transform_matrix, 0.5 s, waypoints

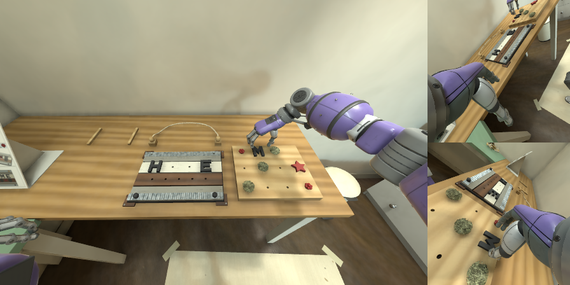R 573 -200 53, 0 0 -100, 0 100 0, 57, tips 15 11 124, 24 83 125, 6 83 125, -10 41 66. L 190 458 108, 0 0 -100, -86 50 0, 93, tips 15 8 124, 21 -98 127, 4 -102 125, -12 -103 122. Base. Head 0 47. Camera 162 0 501, 69 0 -73, 0 -100 0
right matrix: -1.000 -0.004 -0.003 0.573 -0.004 1.000 -0.004 -0.200 0.003 -0.004 -1.000 0.053; gripper: 0.057; thumb: 0.015 0.011 0.124; index: 0.024 0.083 0.125; middle: 0.006 0.083 0.125; ring: -0.010 0.041 0.066
left matrix: -0.504 -0.864 -0.002 0.190 -0.864 0.504 -0.001 0.458 0.002 0.002 -1.000 0.108; gripper: 0.093; thumb: 0.015 0.008 0.124; index: 0.021 -0.098 0.127; middle: 0.004 -0.102 0.125; ring: -0.012 -0.103 0.122
base: 0.000 0.000 0.000
head: 0.000 0.816

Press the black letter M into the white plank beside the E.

right matrix: -1.000 -0.005 0.005 0.574 -0.005 1.000 -0.003 -0.199 -0.005 -0.003 -1.000 0.017; gripper: 0.058; ring: -0.010 0.040 0.065
left matrix: -0.504 -0.864 -0.003 0.191 -0.864 0.504 -0.001 0.458 0.002 0.002 -1.000 0.108; gripper: 0.094; thumb: 0.015 0.009 0.124; index: 0.021 -0.101 0.126; middle: 0.004 -0.103 0.125; ring: -0.013 -0.103 0.122
head: 0.000 0.817
